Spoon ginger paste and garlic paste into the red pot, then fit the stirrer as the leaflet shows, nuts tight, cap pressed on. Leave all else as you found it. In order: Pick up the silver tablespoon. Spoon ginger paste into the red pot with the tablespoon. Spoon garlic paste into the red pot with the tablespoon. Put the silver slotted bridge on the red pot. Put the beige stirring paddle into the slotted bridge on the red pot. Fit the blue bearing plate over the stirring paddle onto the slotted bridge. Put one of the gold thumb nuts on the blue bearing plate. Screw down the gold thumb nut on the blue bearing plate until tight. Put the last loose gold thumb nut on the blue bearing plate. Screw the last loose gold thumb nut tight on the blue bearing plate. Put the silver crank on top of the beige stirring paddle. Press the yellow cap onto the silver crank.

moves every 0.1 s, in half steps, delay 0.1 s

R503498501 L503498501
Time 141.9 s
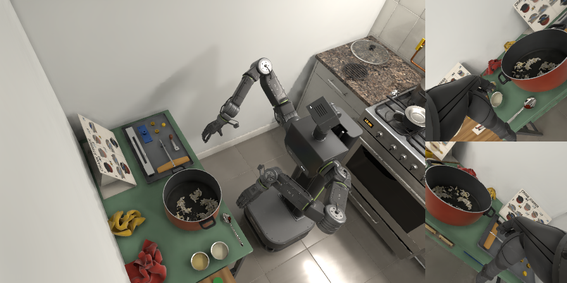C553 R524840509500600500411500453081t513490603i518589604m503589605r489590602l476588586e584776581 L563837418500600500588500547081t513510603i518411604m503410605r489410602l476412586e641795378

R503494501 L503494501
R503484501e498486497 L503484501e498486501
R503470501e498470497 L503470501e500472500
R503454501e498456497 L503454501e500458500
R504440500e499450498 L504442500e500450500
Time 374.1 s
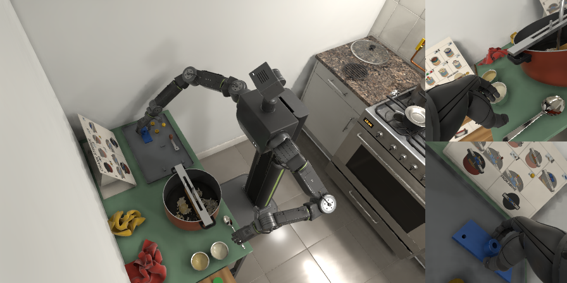C553 R419894556500600500412500452042t513512604i520567605m505567605r491534555l482533550e492805590 L556871387489597521588500548035t513485605i518437605m503437605r490436602l476434592e653831413

hold
hold
hold
hold
hold
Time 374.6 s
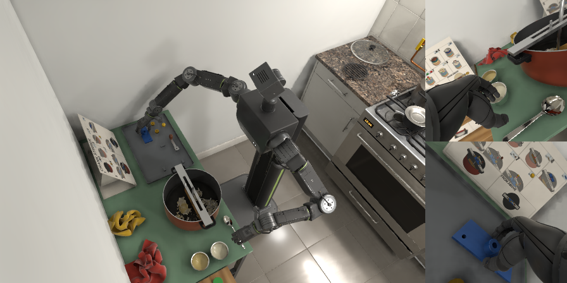C553 R419894556500600500412500452043t513512605i520567605m505568605r492534556l482533550e492805590 L556871387489597521588500548035t513485605i518437605m503437605r490436602l476434592e653831413

hold
hold
hold
hold
hold
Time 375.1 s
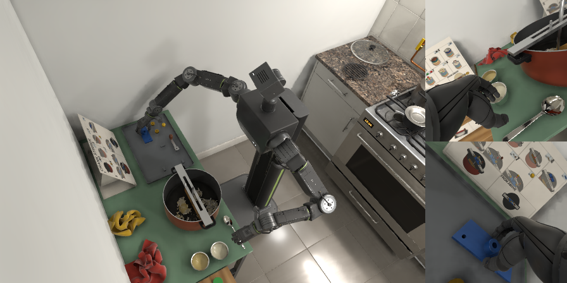C553 R419894556500600500412500452043t513512605i520567605m505568605r492534556l482533550e492805590 L556871387489597521588500548035t513485605i518437605m503437605r490436602l476434592e653831413

Rt500501500
Rt500505500i500495500m500495500
hold
Rt500505500i500495500m500495500
Rt500504500i500495500m500495500
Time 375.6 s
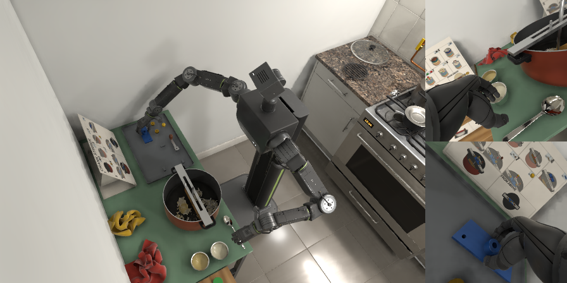C553 R419894556500600500412500452035t513515605i520563605m505563605r492534556l482533550e492805590 L556871387489597521588500548035t513485605i518437605m503437605r490436602l476434592e653831413

Rt500504500i500495500m500495500
Rt500504500i500495500m500495500
Rt500505500i500495500m500495500
Rt500505500i500495500m500495500
Rt500505500i500495500m500495500
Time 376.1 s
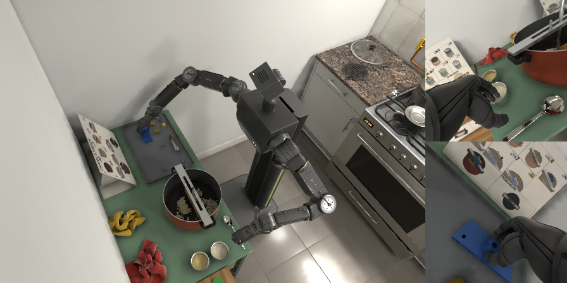C553 R419894556500600500412500452022t513521605i520556605m505556605r492534556l482533550e492805590 L556871387489597521588500548035t513485605i518437605m503437605r490436602l476434592e653831413

Rt500501500i500499500m500499500
Rt500509497i499495498m500496498r500500499l500500499
R503500501t501518494i498491497m500493496r500500497l501500498
Rt502523491i498488496m499490495
Rt503522492m499491496l501500498
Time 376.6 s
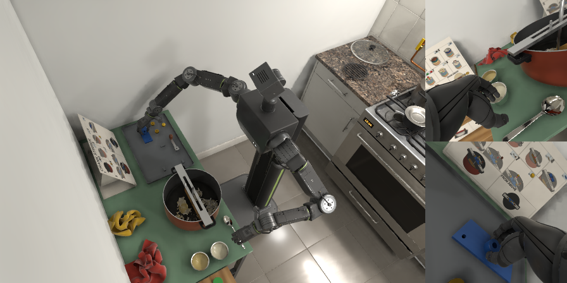C553 R419895556500600500412500452018t512524604i520555605m505554605r492534554l482533549e492805590 L556871387489597521588500548035t513485605i518437605m503437605r490436602l476434592e653831413

Rt502515496i499491498m500493498r500500498l501500498
Rr500500498
Rr500500498l500500498
Rr500500498l500500498
hold
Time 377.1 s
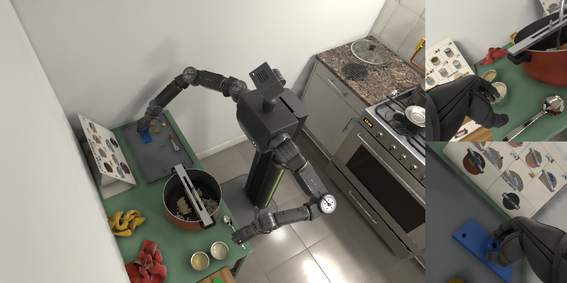C553 R418895556500600500412500452018t512524604i520555606m506554605r492534551l483533546e492805590 L556871387489597521588500548035t513485605i518437605m503437605r490436602l476434592e653831413

R503496501t502515495r500500498l500500498
R503490501
R503478498
R503456498r500501498l500501499
R508436493
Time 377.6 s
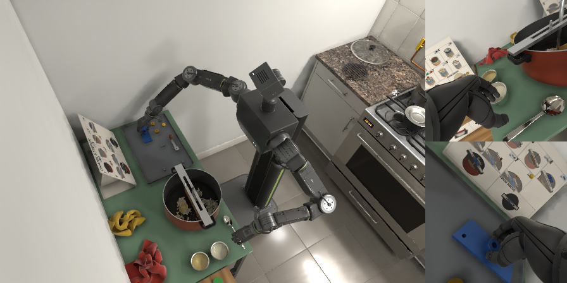C553 R419893556500600500412500452018t513524604i520555606m506554605r492533549l482533544e493804591 L556871387489597521588500548035t513485605i518437605m503437605r490436602l476434592e653831413

R517422481e511450528
R529416462
R544412440t503517495i498490497m499492497r499501499l500501499
R554408425t503519493i498489496
R564410415t503521493i498488496m499491496
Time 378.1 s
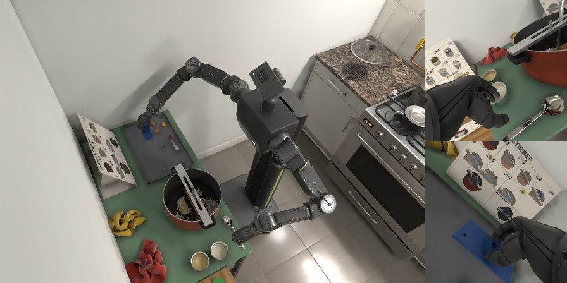C553 R423877549500600500412500452018t513524604i520555606m505553605r492535547l482534543e496795597 L556871387489597521588500548035t513485605i518437605m503437605r490436602l476434592e653831413

R569412412500502500500r500501500
R571418411
R569422412
R568424410
R570428409
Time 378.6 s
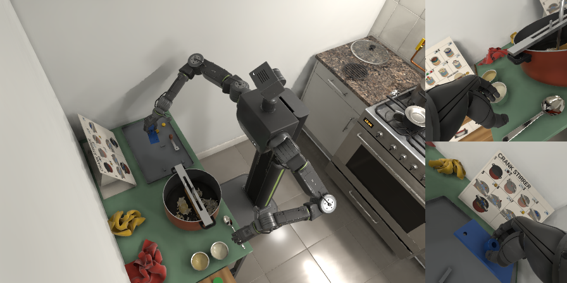C553 R437859531499600500412500453017t514524604i520555606m505553605r491536547l482535543e499791600 L556871387489597521588500548035t513485605i518437605m503437605r490436602l476434592e653831413

R572440408e474482471 Le502500499
R574450407499500498500
R578458402
R580462399t501521493i498487496
R583468395
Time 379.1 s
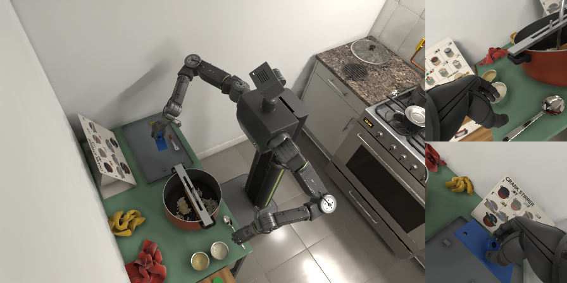C553 R451848510500600500412500453017t514524604i520555606m505553604r491536547l482535543e493788594 L556871387489597521588500548035t513485605i518437605m503437605r490436602l476434592e653831413

R585470396e451484411
R587470395e452480401
R590470395e456466387
R590470395500502500500e462446374
R587468395e474422363
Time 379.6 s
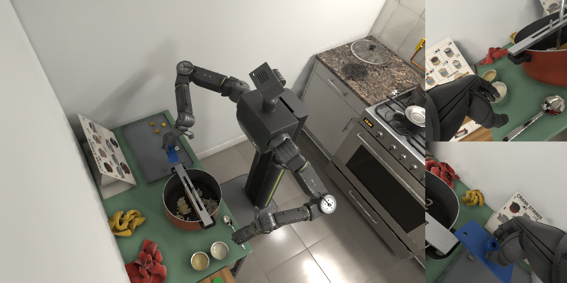C553 R469841488500600500412500453017t513524604i520555606m505553605r491536547l482535543e483785576 L556871387489597521588500548035t513485605i518437605m503437605r490436602l476434592e653831413

R585468398e489408356
R582468402e508402357
R576470411e522406365
R565474421e532418383
R546480444e530438416
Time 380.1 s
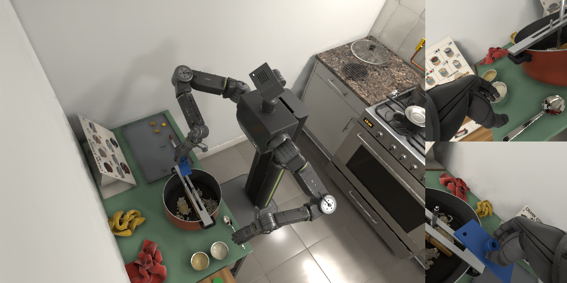C553 R486835466500600500411500454017t513524604i520555606m504553605r491536547l482535543e481767546 L556871387489597521588500548035t513485605i518437605m503437605r490436602l476434592e653831413

R527490466e523462448
R511494487e511480475
Rt500520492i498487495m500493497e504492491
hold
hold
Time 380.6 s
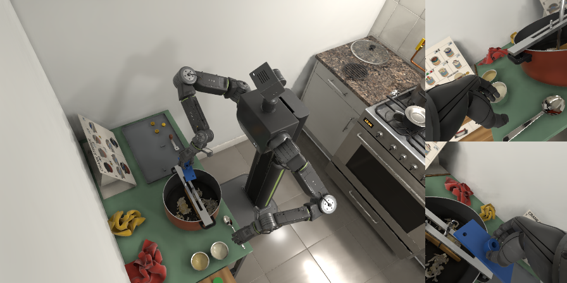C553 R490834459500600500411500454016t512524604i520554605m504553605r491536547l482535543e485758535 L556871387489597521588500548035t513485605i518437605m503437605r490436602l476434592e653831413

hold
hold
hold
Rt503520493
R501500506
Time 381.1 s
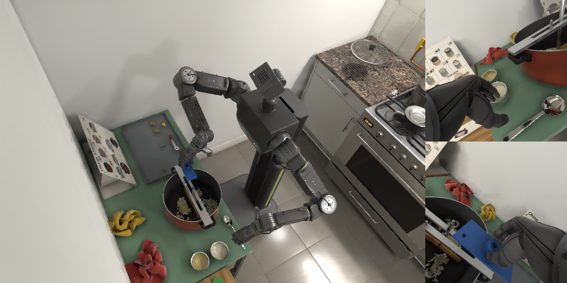C553 R490834459500600500411500454016t511524604i520554605m504553605r491536547l482535543e485758535 L557871387489597521588500548035t513485605i518437605m503437605r490436602l476434592e653831413

hold
hold
R500498504
hold
hold
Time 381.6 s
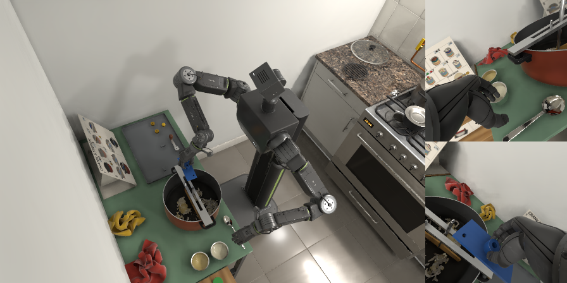C553 R490834460500600500411500454017t512524604i520554605m505553605r491536547l482535543e485758535 L556871387489597521588500548035t513485605i518437605m503437605r490436602l476434592e653831413

hold
hold
hold
hold
hold
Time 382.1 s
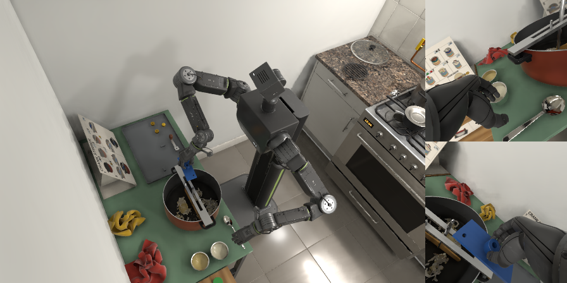C553 R490834460500600500411500454017t512524604i520554605m505553605r491536547l482535543e485758535 L556871387489597521588500548035t513485605i518437605m503437605r490436602l476434592e653831413

hold
Rt504521493
hold
hold
hold
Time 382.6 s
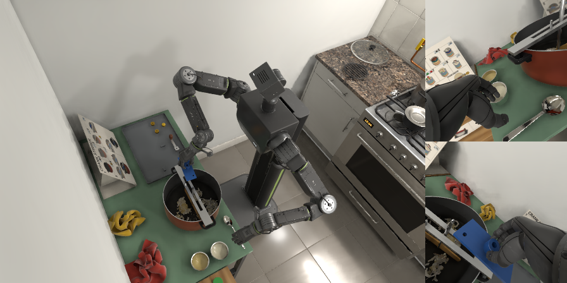C553 R490834460500600500411500454017t513524604i520555605m505553605r491536547l482535543e485758535 L556871387489597521588500548035t513485605i518437605m503437605r490436602l476434592e653831413

hold
R507500489
R514500471
R523502448498496501500
R529504430496494500500
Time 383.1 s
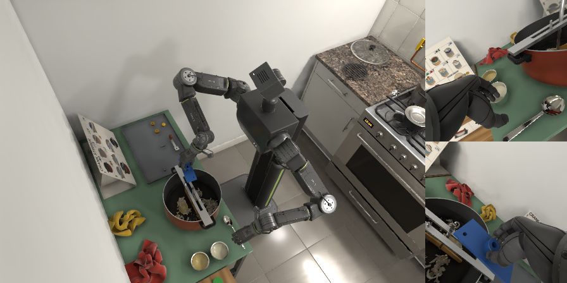C553 R491834457500600500411500454017t513524604i520555605m505553605r491536547l482535543e485758533 L556871387489597521588500548035t513485605i518437605m503437605r490436602l476434592e653831413

R534504423496494500500e522512425
R536502422496494500500e526510425
R532504431497496502500
R526508446497496502500
R518510467
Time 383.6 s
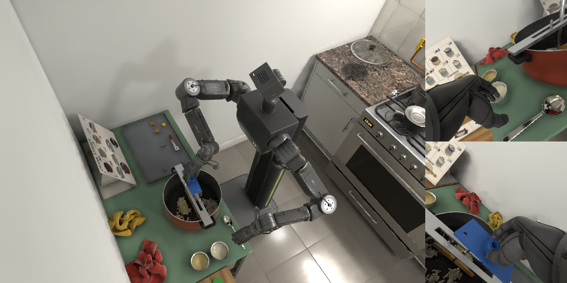C553 R497835440499600499413499450017t513525604i520555605m505553605r491536547l482535543e489761518 L556871387489597521588500548035t513485605i518437605m503437605r490436602l476434592e653831413

R508508486
hold
hold
R502500503
Rt502520493i498486495
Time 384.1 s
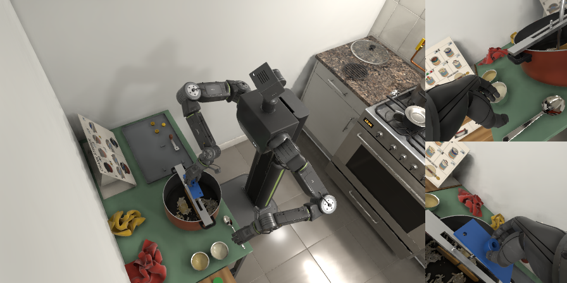C553 R499837437499600498414498450017t513525604i520555605m504553605r491536547l482535543e490762514 L556871387489597521588500548035t513485605i518437605m503437605r490436602l476434592e653831413

hold
hold
hold
hold
hold
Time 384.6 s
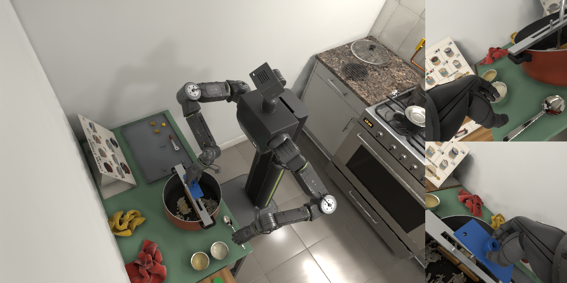C553 R499837437499600498414498450017t513524604i520555605m504553604r491536547l482535543e490763514 L556871387489597521588500548035t513485605i518437605m503437605r490436602l476434592e653831413

hold
hold
hold
hold
hold
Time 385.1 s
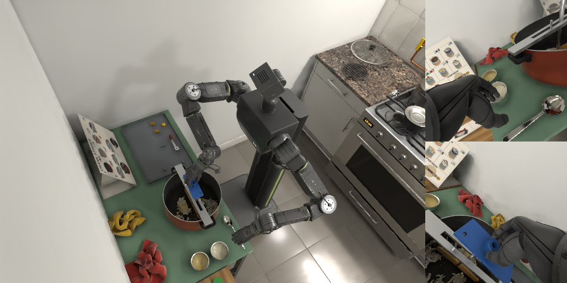C553 R499837437499600498414498450017t513524604i520555605m504553604r491536547l482535543e490763514 L556871387489597521588500548035t513485605i518437605m503437605r490436602l476434592e653831413

hold
hold
hold
hold
hold
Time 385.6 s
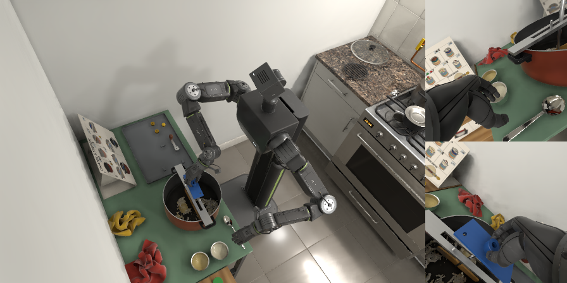C553 R499837437499600498414498450017t513524604i520555605m504553604r491536547l482535543e490763514 L556871387489597521588500548035t513485605i518437605m503437605r490436602l476434592e653831413

hold
hold
hold
Rt501520493
hold
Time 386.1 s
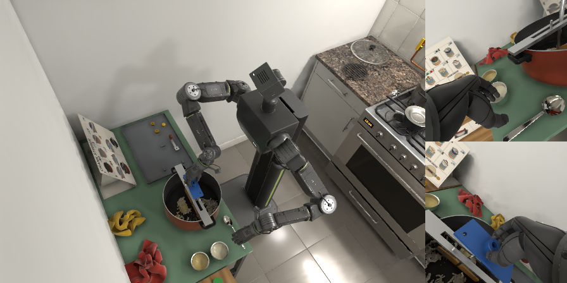C553 R499837437499600498414498450017t513524604i520555605m504553604r491536547l482535543e490763514 L556871387489597521588500548035t513485605i518437605m503437605r490436602l476434592e653831413

hold
hold
hold
hold
hold
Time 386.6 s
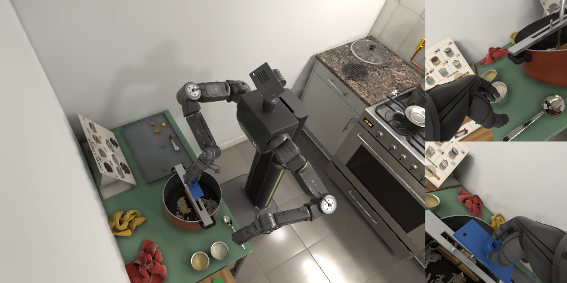C553 R499837437499600498414498450016t512525604i520554605m504553605r491536547l482535543e490763514 L556871387489597521588500548035t513485605i518437605m503437605r490436602l476434592e653831413

hold
hold
hold
hold
hold
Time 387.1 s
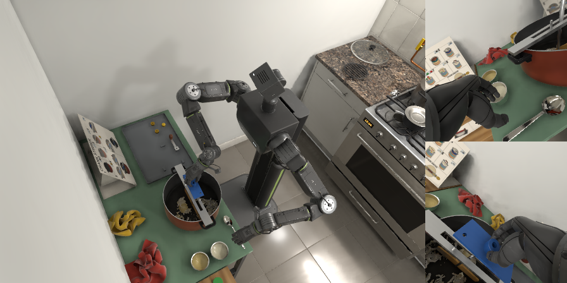C553 R499837437499600498414498450016t512525604i520554605m504553605r491536547l482535543e490763514 L556871387489597521588500548035t513485605i518437605m503437605r490436602l476434592e653831413

hold
hold
hold
hold
hold
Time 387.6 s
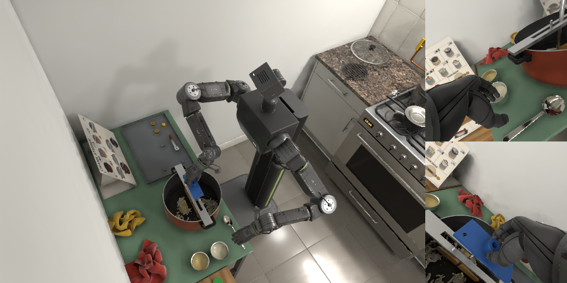C553 R499837437499600498414498450016t512525604i520554605m504553605r491536547l482535543e490763514 L556871387489597521588500548035t513485605i518437605m503437605r490436602l476434592e653831413

hold
hold
hold
hold
hold
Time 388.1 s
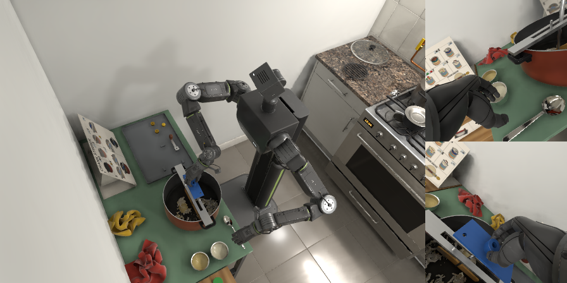C553 R499837437499600498414498450016t512525604i520554605m504553605r491536547l482535543e490763514 L556871387489597521588500548035t513485605i518437605m503437605r490436602l476434592e653831413

hold
hold
hold
hold
hold
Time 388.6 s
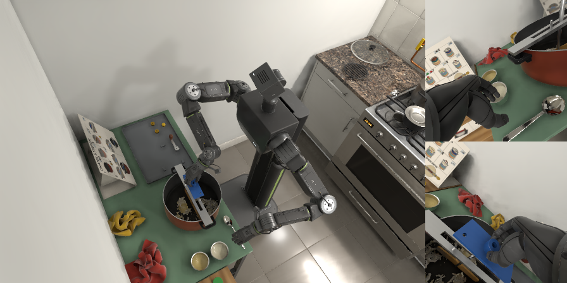C553 R499837437499600498414498450016t512525604i520554605m504553605r491536547l482535543e490763514 L556871387489597521588500548035t513485605i518437605m503437605r490436602l476434592e653831413

hold
hold
hold
hold
hold
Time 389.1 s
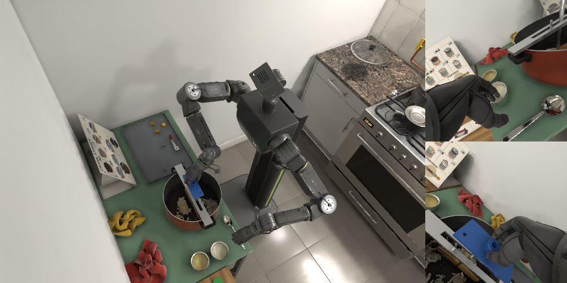C553 R499837437499600498414498450016t512525604i520554605m504553605r491536547l482535543e490763514 L556871387489597521588500548035t513485605i518437605m503437605r490436602l476434592e653831413

hold
hold
hold
Rt503520493m501493498
hold
